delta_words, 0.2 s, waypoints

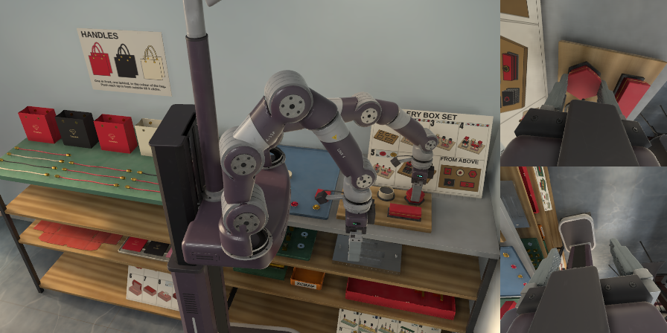R 220 871 893, 0 100 0, -15 0 -99, 94. L 537 1068 1335, 0 100 0, -30 0 -95, 55. Base. Camera 1122, -3 57 82, 100 6 0

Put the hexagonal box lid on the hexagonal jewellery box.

R right 0 tipaway 0 L down 5 away 1 tipaway 0 close 6 B500500500
